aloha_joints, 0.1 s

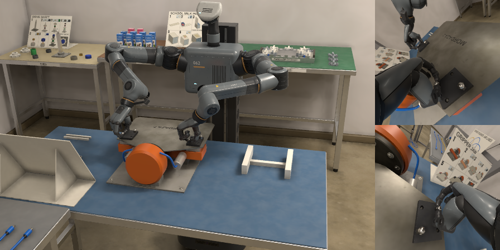R joints 71 89 -84 124 50 -66 90, 576 -300 118, -1 0 -100, 91 -41 -1, 1, tips 16 33 107, 25 55 109, 6 45 63, -14 42 57. L joints 81 50 -74 92 117 -58 -46, 573 11 119, 1 0 -100, 10 99 0, 1, tips 17 -33 107, 25 -57 109, 6 -45 64, -13 -42 57. Torso joints 591. Base. Camera 2228 514 990, -87 -27 -41, -28 96 -3
[1.410, 0.872, -1.287, 1.607, 2.038, -1.021, -0.798, 0.01, 0.017, -0.033, 0.107, 0.025, -0.057, 0.109, 0.006, -0.045, 0.064, -0.013, -0.042, 0.057, 1.241, 1.547, -1.460, 2.172, 0.871, -1.146, 1.579, 0.01, 0.016, 0.033, 0.107, 0.025, 0.055, 0.109, 0.006, 0.045, 0.063, -0.014, 0.042, 0.057, 0.591, 0.000, 0.000, 0.000]

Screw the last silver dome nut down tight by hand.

[1.398, 0.716, -1.200, 1.373, 2.127, -1.329, -1.212, 0.00, 0.018, -0.041, 0.103, 0.024, -0.047, 0.103, 0.006, -0.045, 0.063, -0.013, -0.041, 0.057, 1.261, 1.420, -1.435, 2.119, 0.922, -1.471, 1.914, 0.00, 0.019, 0.041, 0.104, 0.024, 0.046, 0.104, 0.006, 0.045, 0.063, -0.014, 0.043, 0.056, 0.590, 0.000, 0.000, 0.000]
